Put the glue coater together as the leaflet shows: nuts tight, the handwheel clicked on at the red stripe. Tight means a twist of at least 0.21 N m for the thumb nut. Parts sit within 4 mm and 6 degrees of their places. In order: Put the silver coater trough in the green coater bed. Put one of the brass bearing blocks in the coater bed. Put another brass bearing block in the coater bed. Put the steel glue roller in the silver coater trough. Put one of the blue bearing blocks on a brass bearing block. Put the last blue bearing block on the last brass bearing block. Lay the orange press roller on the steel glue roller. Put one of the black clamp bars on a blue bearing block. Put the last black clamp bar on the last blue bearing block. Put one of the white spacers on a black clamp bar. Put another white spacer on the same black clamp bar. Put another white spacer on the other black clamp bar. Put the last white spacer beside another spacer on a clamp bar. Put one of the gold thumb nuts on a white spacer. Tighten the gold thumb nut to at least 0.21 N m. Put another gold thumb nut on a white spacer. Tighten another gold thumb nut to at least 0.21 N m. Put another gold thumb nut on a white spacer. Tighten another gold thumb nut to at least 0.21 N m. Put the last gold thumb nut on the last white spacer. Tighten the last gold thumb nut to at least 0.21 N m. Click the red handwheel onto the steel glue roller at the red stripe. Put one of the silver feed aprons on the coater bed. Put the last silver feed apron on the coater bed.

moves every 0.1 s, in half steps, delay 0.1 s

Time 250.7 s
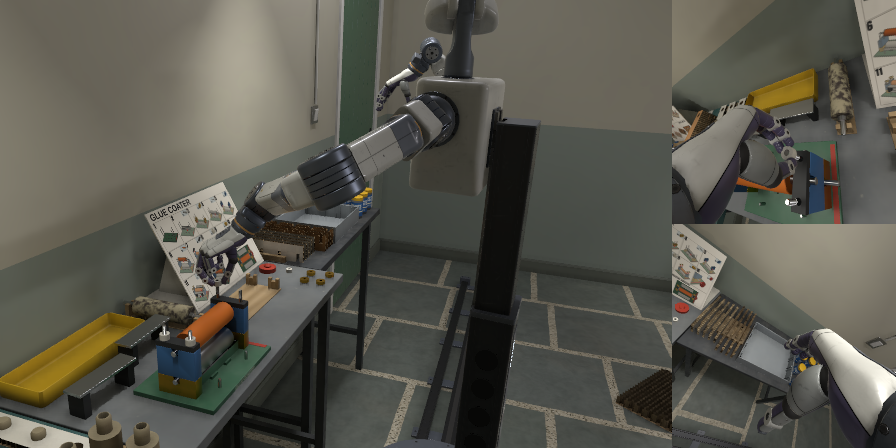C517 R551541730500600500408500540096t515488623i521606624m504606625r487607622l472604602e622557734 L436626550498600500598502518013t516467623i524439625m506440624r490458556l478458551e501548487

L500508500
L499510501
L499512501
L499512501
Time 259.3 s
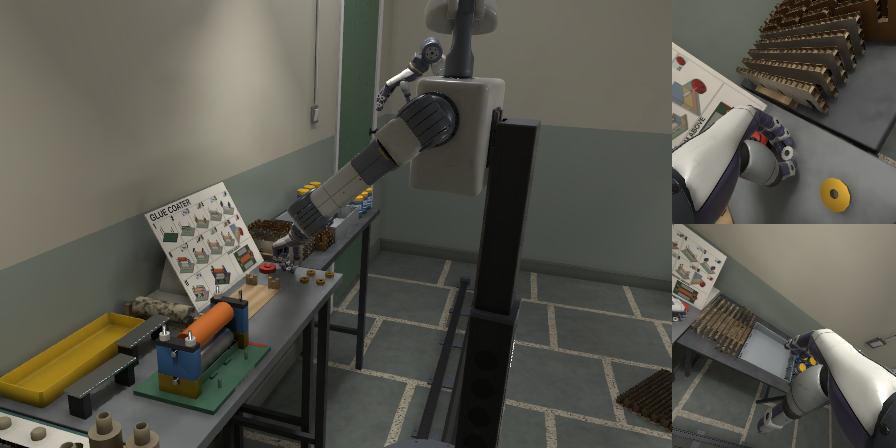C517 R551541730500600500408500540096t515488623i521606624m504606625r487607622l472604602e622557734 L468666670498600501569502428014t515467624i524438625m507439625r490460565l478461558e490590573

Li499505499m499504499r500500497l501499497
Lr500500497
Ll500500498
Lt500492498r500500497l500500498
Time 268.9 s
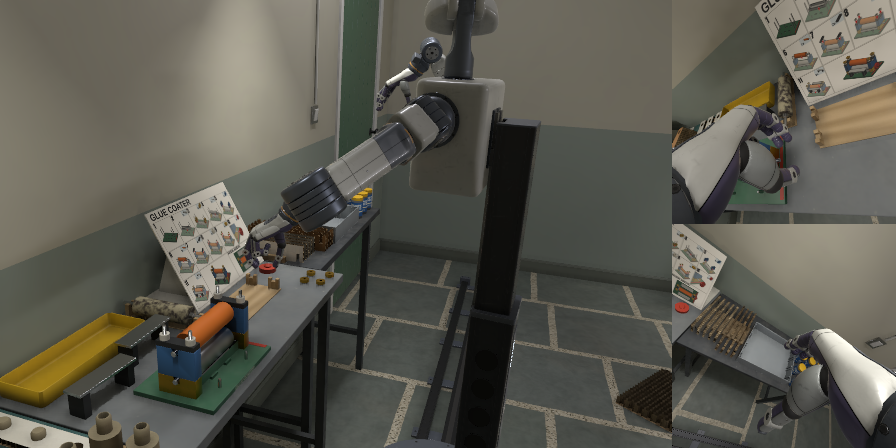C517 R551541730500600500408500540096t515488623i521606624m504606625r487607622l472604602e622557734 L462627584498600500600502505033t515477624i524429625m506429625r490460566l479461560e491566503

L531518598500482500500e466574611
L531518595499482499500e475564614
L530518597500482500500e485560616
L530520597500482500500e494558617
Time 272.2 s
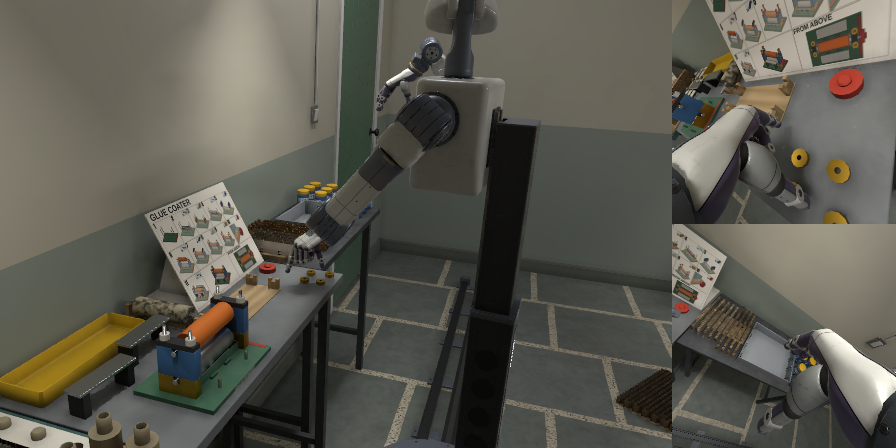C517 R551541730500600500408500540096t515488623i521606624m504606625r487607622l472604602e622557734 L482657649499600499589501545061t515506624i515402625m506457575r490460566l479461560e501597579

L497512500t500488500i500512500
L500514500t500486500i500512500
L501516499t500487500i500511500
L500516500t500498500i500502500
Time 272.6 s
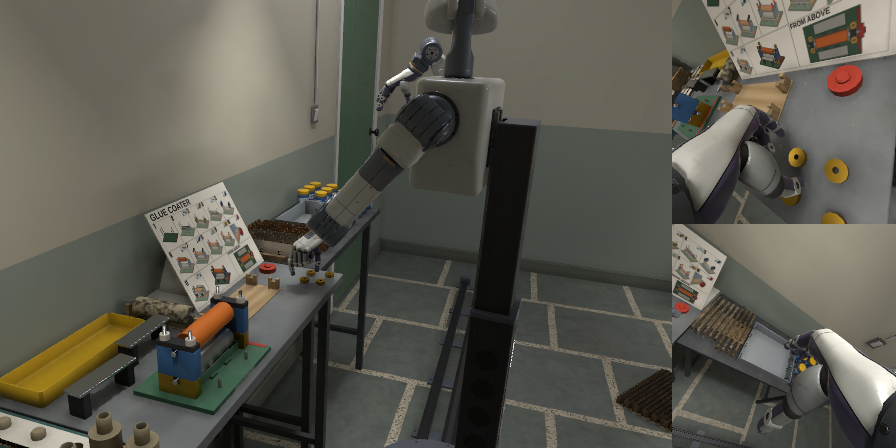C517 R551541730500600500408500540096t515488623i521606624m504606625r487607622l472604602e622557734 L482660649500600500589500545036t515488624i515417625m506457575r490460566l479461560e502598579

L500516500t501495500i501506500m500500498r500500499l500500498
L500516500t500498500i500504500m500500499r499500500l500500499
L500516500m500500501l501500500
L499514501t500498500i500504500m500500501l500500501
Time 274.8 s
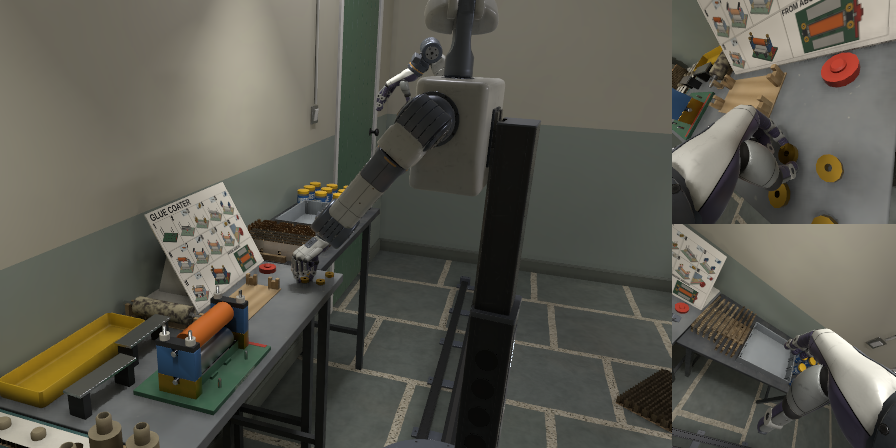C517 R551541730500600500408500540096t515488623i521606624m504606625r487607622l472604602e622557734 L481666650500600500589500545011t515472624i515434625m506457570r490460562l479460556e504599580

Lm500500497r500500497l500500498
hold
Lm500500497r499499497l500499498
hold
hold
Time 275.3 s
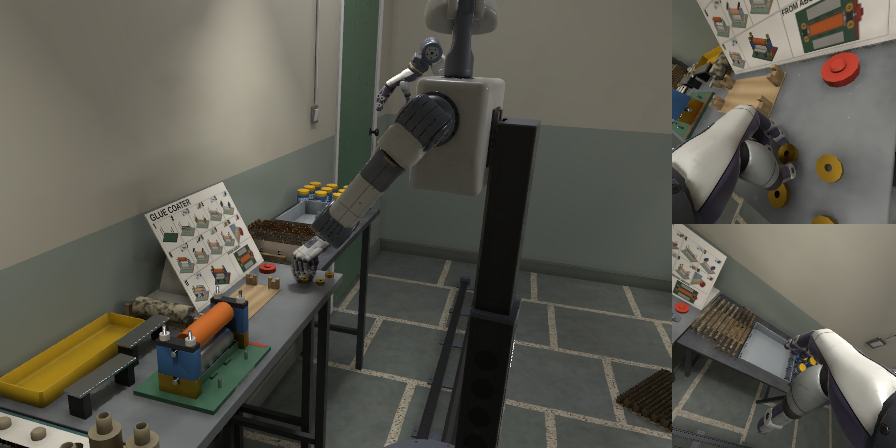C517 R551541730500600500408500540096t515488623i521606624m504606625r487607622l472604602e622557734 L481666650500600500589500545011t515472624i515434625m506456565r490459558l479459553e504599580

Lm500499498r500499499l500499499
hold
hold
L500490500t502487497m500499499r500498499l500500499
L501478499
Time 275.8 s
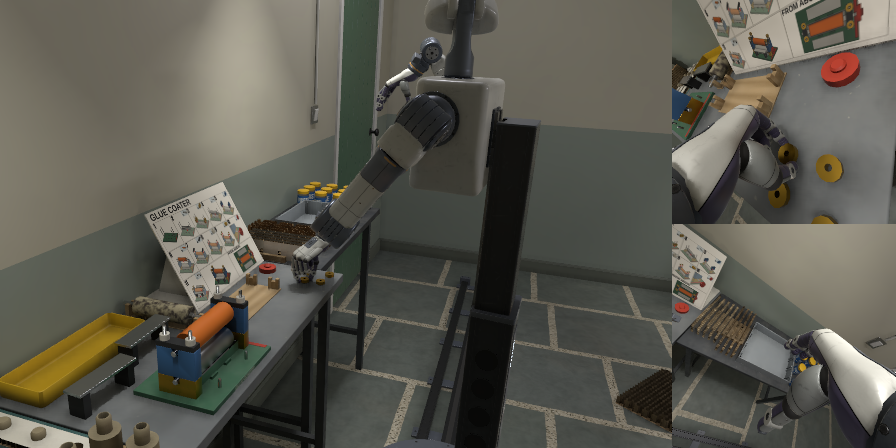C517 R551541730500600500408500540096t515488623i521606624m504606625r487607622l472604602e622557734 L482665650500600500589500545012t515472624i515434625m506455563r490458556l478458551e504599580

L500464497e482492493
L499454496
L493444487
L490440473
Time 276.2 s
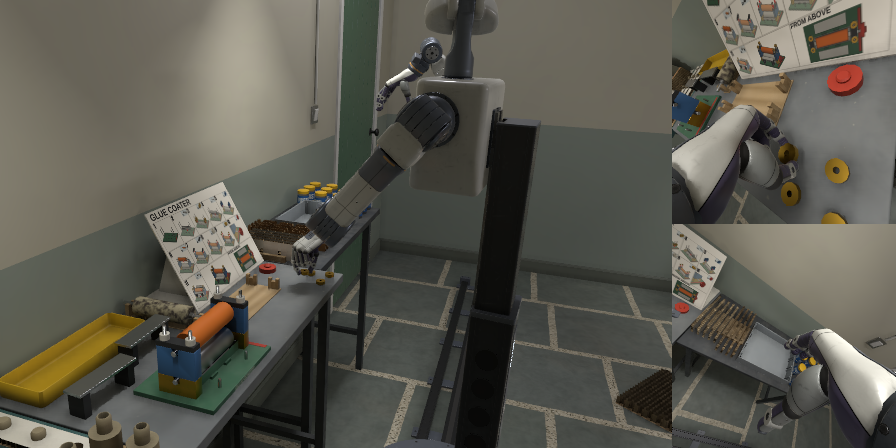C517 R551541730500600500408500540096t515488623i521606624m504606625r487607622l472604602e622557734 L481656648500600500589500545012t516471624i515434625m506455562r490457556l478458551e500597577

L479444450
L470452429e464486429
L463458416e464484418
L461460412e468482413
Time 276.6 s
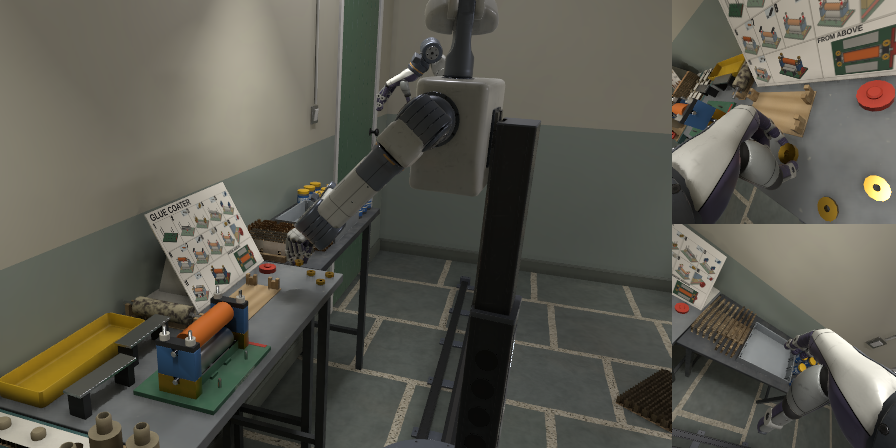C517 R551541730500600500408500540096t515488623i521606624m504606625r487607622l472604602e622558734 L475645635500600500589500545012t516471624i515434625m506455562r490457556l478458551e493594563

L461462412e474480413
L460462413e477474413
L460462413e480470413
L461460412e484466412
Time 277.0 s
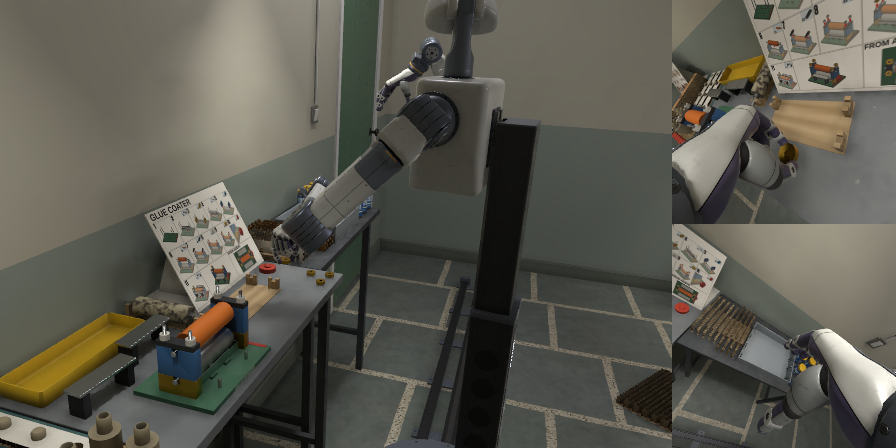C517 R551541730500600500408500540096t515488623i521606624m504606625r487607622l472604602e622558734 L467637616500600500589500545012t516471624i515434625m506455562r490457556l478458551e488589545

L464460409e491464411
L464460406e495460409
L461462406e501456409
L461464409e505450411
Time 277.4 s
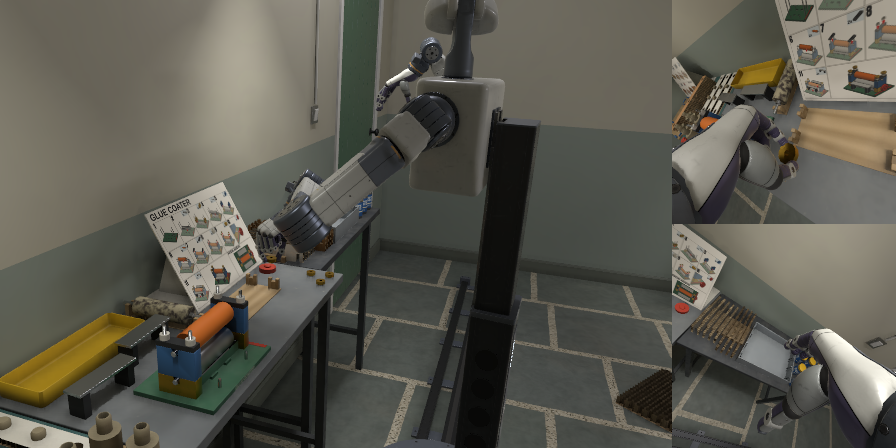C517 R551541730500600500408500540096t515488623i521606624m504606625r487607622l472604602e622558734 L459629597500600500589500545012t516471624i515434625m506455562r490457556l478458551e487581525

L463470408e512448412
L462474403e518444413
L459480403t500488496i502513496e524442415
L457484402e528440423
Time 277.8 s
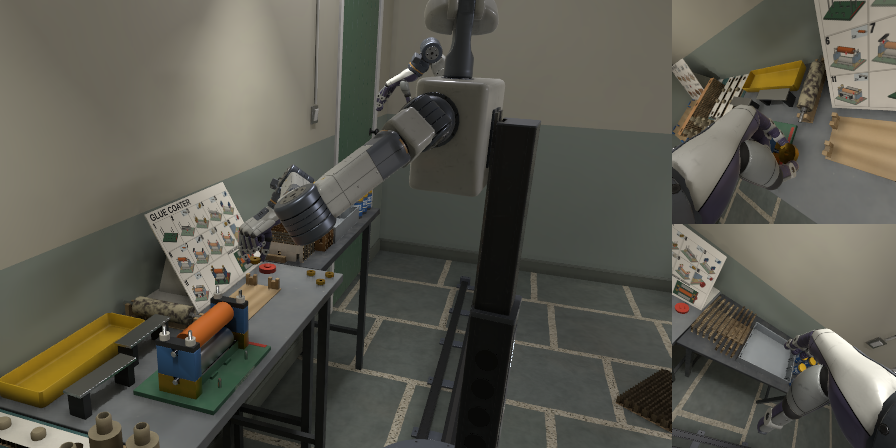C517 R551541730500600500408500540096t515488623i521606624m504606625r487607622l472604602e622558734 L451623577500600500589500545012t516471624i515434625m506455562r490457556l478458551e490569507

L462488403e533440428
L462492403e536440434
L460494402e535440441
L459494401e536442448
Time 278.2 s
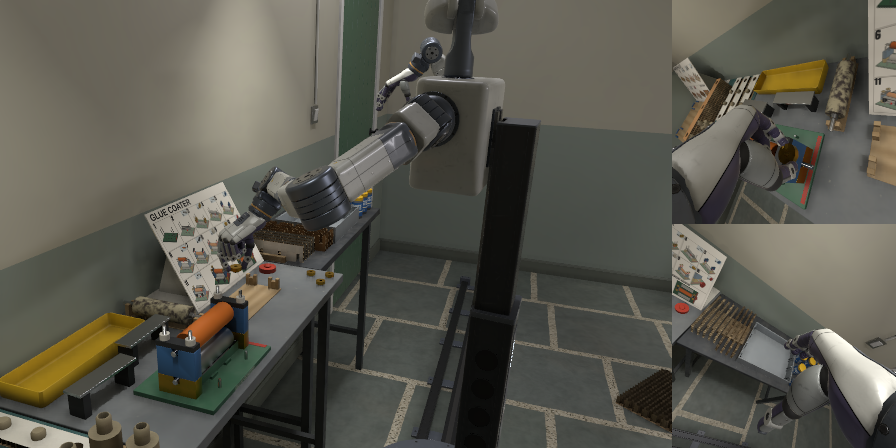C517 R551541730500600500408500540096t515488623i521606624m504606625r487607622l472604602e622558734 L442621556500600500589500545012t515472624i515435625m506455562r490457556l478458551e497556492

L459494403e534444455
L460496402
L460496402
L462496401
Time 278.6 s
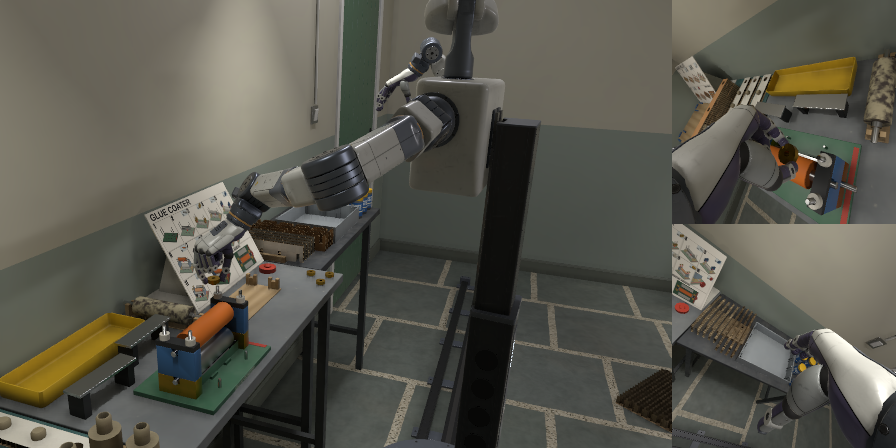C517 R551541730500600500408500540096t515488623i521606624m504606625r487607622l472604602e622557734 L434620535500600500589500545012t515472624i515435625m506455562r490457556l478458551e504545484

L462498401
L462498401
L463498410
L467498418
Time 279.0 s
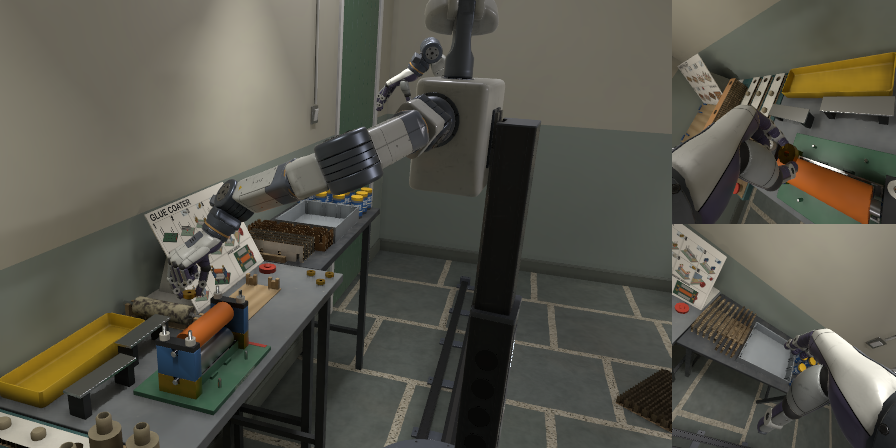C517 R551541730500600500408500540096t515488623i521606624m504606625r487607622l472604602e622557734 L425620515500600500589499545012t515472624i515435625m506455562r490457556l478458551e509538480

L471498428
L475498437
L482506453
L489516469
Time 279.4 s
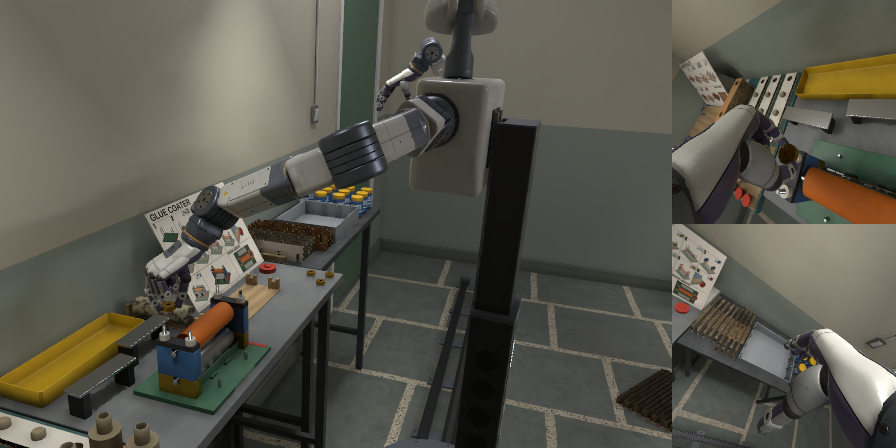C517 R551541730500600500408500540096t515488623i521606624m504606625r487607622l472604602e622557734 L420620502500600500589500545012t515472624i515435625m506455562r490457556l478458551e510536480

L496522484
L500520494
L501512499
hold
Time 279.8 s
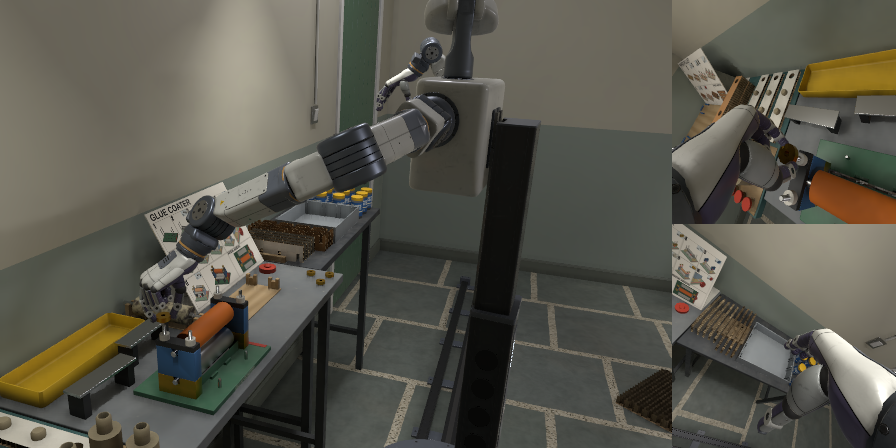C517 R551541730500600500408500540096t515488623i521606624m504606625r487607622l472604602e622557734 L420624499500600500589500545012t515472624i515435625m506455562r490457556l478458551e510538480

hold
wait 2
L499500501
L499502499
L499504499t502487497i502512497
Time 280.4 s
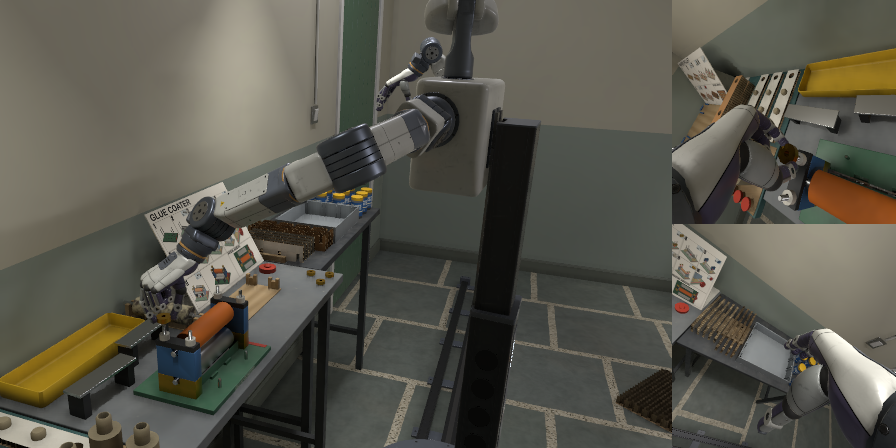C517 R551541730500600500408500540096t515488623i521606624m504606625r487607622l472604602e622557734 L419624499500600500589500545012t515472624i515435625m506455562r490457556l478458551e509538480

hold
L500504500
L501504499
L501506499
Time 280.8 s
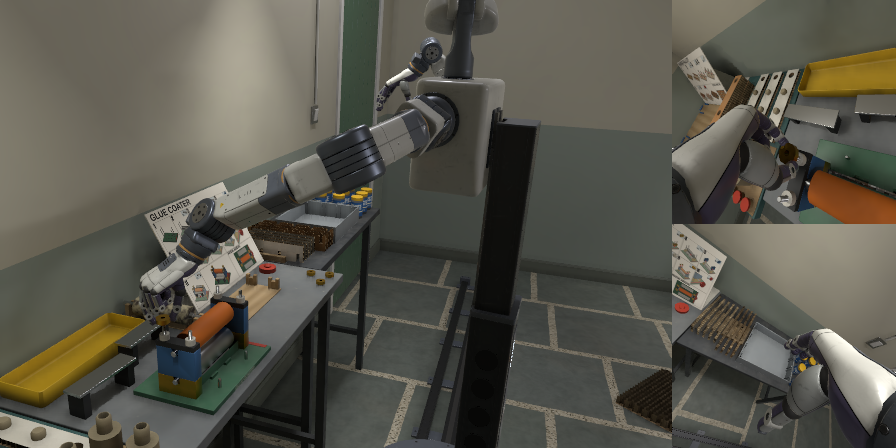C517 R551541730500600500408500540096t515488623i521606624m504606625r487607622l472604602e622557734 L420625499500600500589500545012t516471624i515434625m506455562r490457556l478458551e509538480

hold
L500502500
L500502500
L500504500
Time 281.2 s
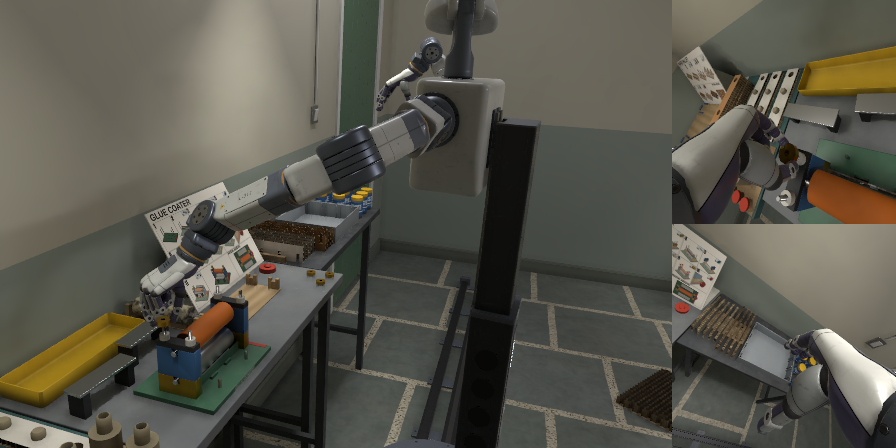C517 R551541730500600500408500540096t515488623i521606624m504606625r487607622l472604602e622557734 L420626499500600500589500545012t516472624i515434625m506455562r490457556l478458551e509539480

L500506500
hold
L500502500
L499502499
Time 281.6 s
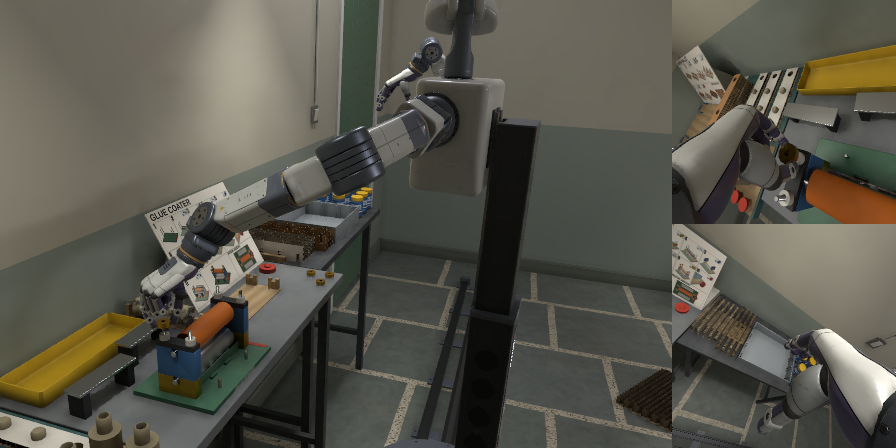C517 R551541730500600500408500540096t515488623i521606624m504606625r487607622l472604602e622557734 L420627499500600500589500545012t516472624i515434625m506455562r490457556l478458551e509539480

L499504499
hold
L499504501
hold
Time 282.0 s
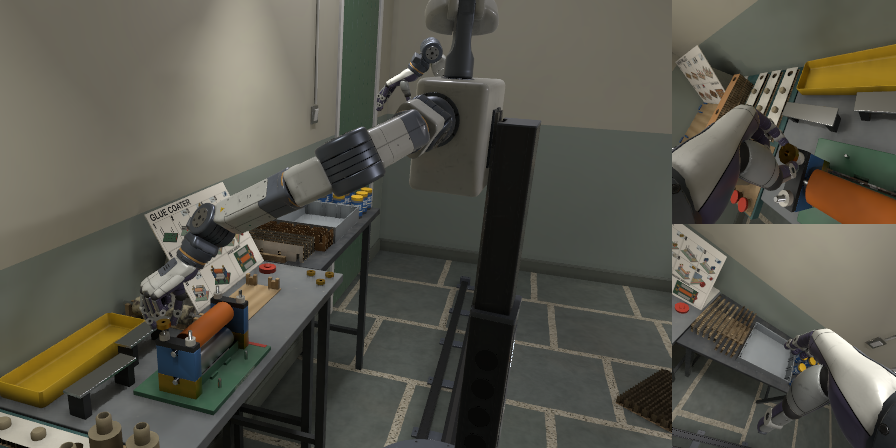C517 R551541730500600500408500540096t515488623i521606624m504606625r487607622l472604602e622557734 L420628499500600500589500545012t516472624i516434625m506455562r490457556l478458551e509540481

hold
hold
hold
L499502499
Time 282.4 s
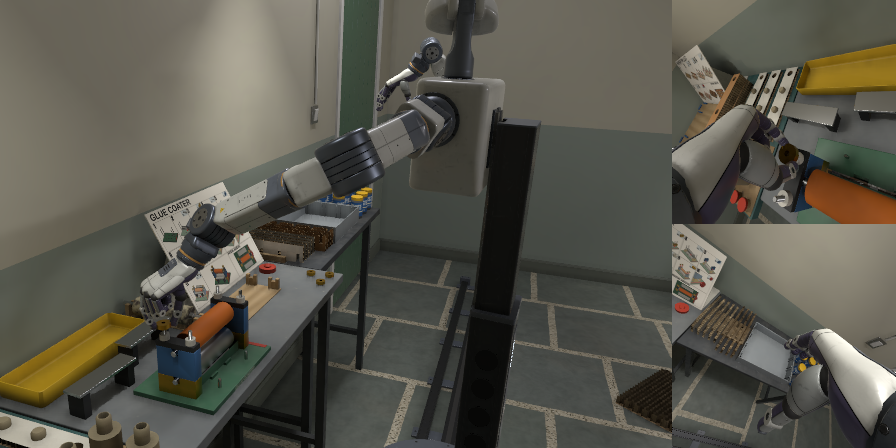C517 R551541730500600500408500540096t515488623i521606624m504606625r487607622l472604602e622557734 L420628499500600500589500545012t516472624i516434625m506455562r490457556l478458551e509540481

L499504499
L500504500
L500504500
hold
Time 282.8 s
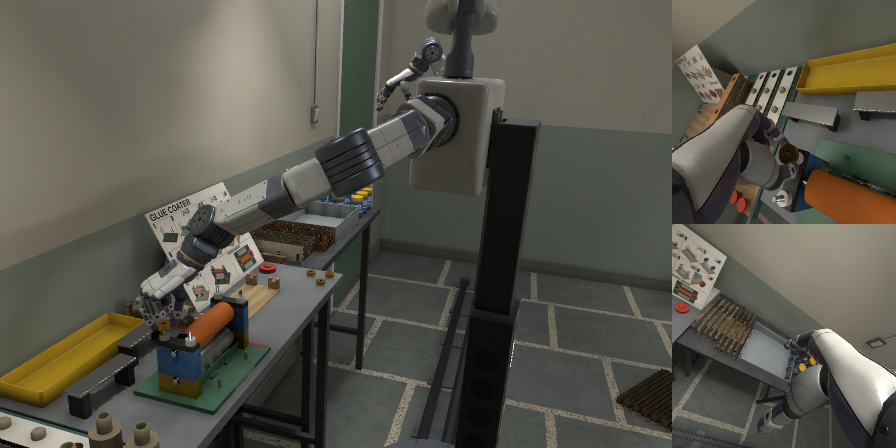C517 R551541730500600500408500540096t515488623i521606624m504606625r487607622l472604602e622557734 L420628499500600500589500545012t516472624i516435625m506455562r490457556l478458551e509540481

L500502500
L499502501
L499504501
hold
L499504499
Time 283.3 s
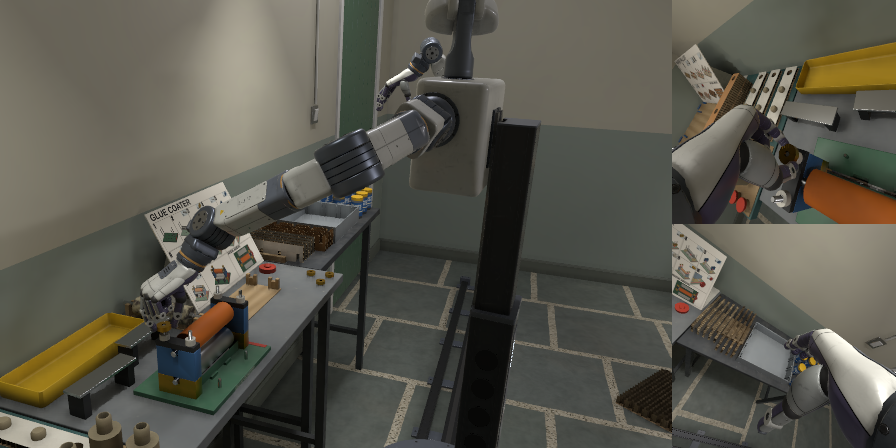C517 R551541730500600500408500540096t515488623i521606624m504606625r487607622l472604602e622557734 L420629499500600500589500545012t516472624i516435625m506455562r490457556l478458551e508541481

L499504499
hold
L500500500
hold
hold
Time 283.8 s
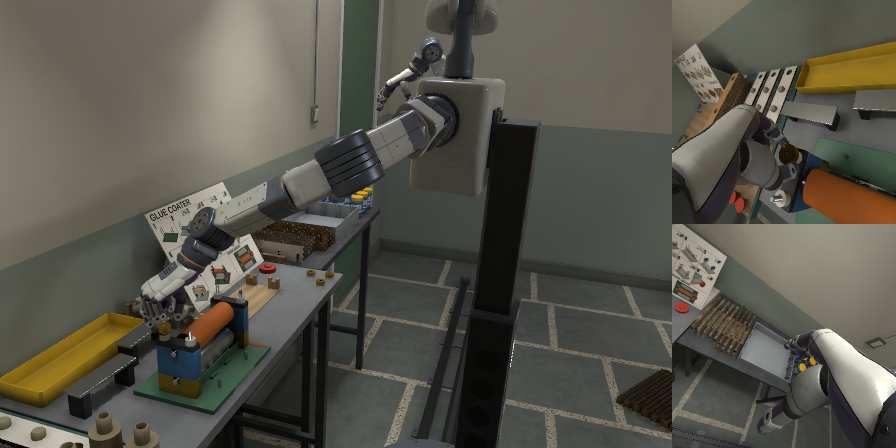C517 R551541730500600500408500540096t515488623i521606624m504606625r487607622l472604602e622557734 L420629499500600500589500545012t516472624i516435625m506455562r490457556l478458551e508541481

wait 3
Lt501493498i501507498m500500501r500500501l500500501
Lt500504500i500496500m500500502r500501502
Lt500505500i500495500m500500503l500501502
Li499496500r500501502l501501502
Lt501502500m500500502r500500502
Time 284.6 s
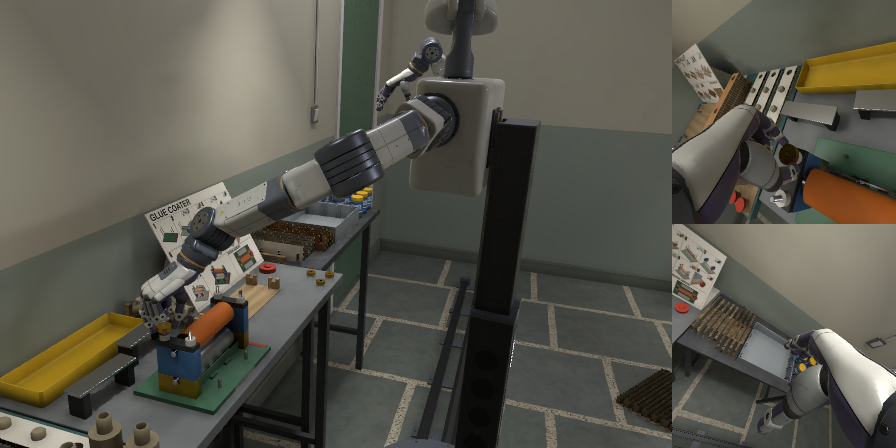C517 R551541730500600500408500540096t515488623i521606624m504606625r487607622l472604602e622557734 L420629499500600500589500545018t516476624i516431625m506455565r490458557l478459552e508540481

Lt502500500m500501502r500500502l501500502
Lt502499500i500501500
Lt501495499i500505499m500500502r500500501
Lt500488498i501512498r500500501
Lt500484497i502516497
